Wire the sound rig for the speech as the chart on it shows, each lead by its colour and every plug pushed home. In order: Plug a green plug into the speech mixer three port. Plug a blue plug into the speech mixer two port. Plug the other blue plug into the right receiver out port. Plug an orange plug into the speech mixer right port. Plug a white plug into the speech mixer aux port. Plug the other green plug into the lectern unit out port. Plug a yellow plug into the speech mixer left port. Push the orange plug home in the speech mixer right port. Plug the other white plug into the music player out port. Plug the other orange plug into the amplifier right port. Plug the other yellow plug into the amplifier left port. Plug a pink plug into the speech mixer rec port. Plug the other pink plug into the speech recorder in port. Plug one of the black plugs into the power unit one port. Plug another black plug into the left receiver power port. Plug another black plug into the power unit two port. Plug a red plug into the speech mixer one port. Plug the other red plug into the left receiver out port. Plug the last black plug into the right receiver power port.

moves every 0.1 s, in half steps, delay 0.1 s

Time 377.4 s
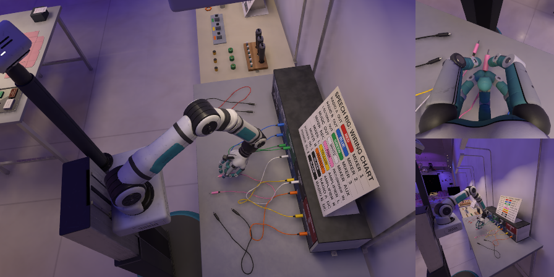C557 R484819400443575465519553582021t500476647i523492647m501510642r512483593l491500644e469690391

R529494507499444498500
R529496507500444500500
R528496505500444500500
R526496506499444498500
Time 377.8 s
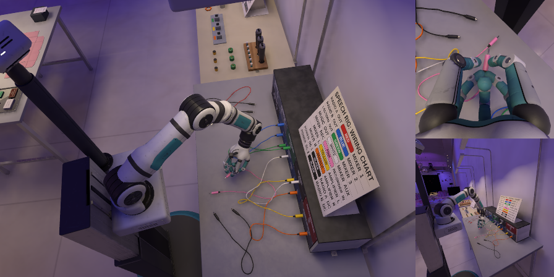C557 R491818402463575444483553583021t500476647i523492647m501510642r512483593l491500644e465691398

R526496506499444498500
R528496505500444500500
R530496505500444500500
R529498503499444498500
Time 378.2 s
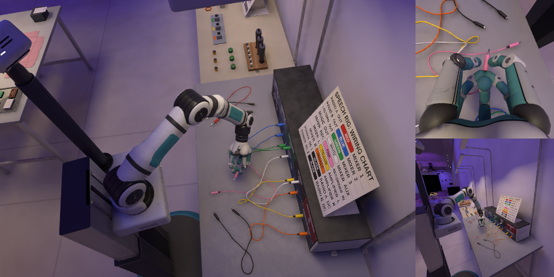C557 R499818403490574434449553568021t500476647i523492647m501510642r512483593l491500644e460690403

R529498503501446497500
R529498503502446499500
R529500501500444500500
R529500503500444500500
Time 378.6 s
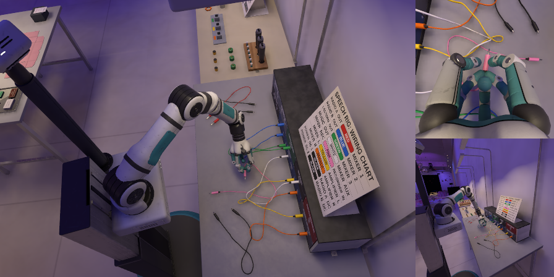C557 R507818404518575436426553541021t500476647i523492647m501509642r512483593l491500644e456686404

R528500504502444499500
R527500502501444497500
R529502501501444497500
R530504498500444500500
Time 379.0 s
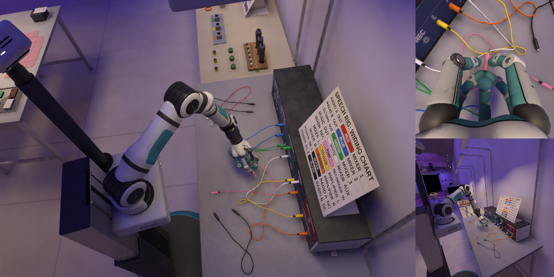C557 R514819406541575447416553511021t500476647i523492647m501509642r512483593l491500644e455682404

R532504498500444500500
R530506498502444499500
R530510498502446499500
R530512498502446499500
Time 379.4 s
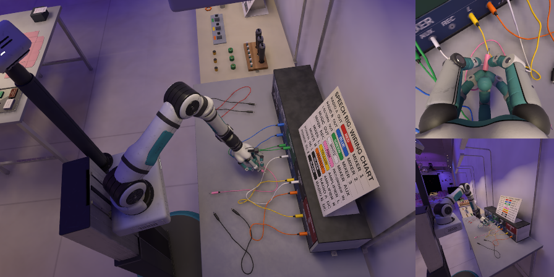C557 R522820407560575472420553471021t500476647i523492647m501509642r512483593l491500644e458679398

R534516499502448499500
R537522500502452499500
R543530499502460499500
R549536499502470499500
